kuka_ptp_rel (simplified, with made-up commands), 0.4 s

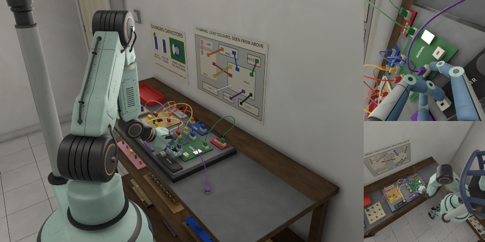R joints -48 38 140 -132 49 -2, 377 235 56, 72 2 -69, -69 -1 -72, 32, tips 0 28 102, 20 9 146, -22 9 146. Torso joints 320. Base. Camera -115 -676 758, 43 76 -49, 84 -53 -8

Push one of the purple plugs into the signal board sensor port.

PTP_REL {A1 -0.07, A2 -1.20, A3 0.32, A4 0.63, A5 -0.58, A6 -0.85}
GRIP(28.2)
SET_index({index_x -0.7, index_y 1.2, index_z -0.2})
SET_middle({middle_x 9.6, middle_y 3.7, middle_z -0.6})
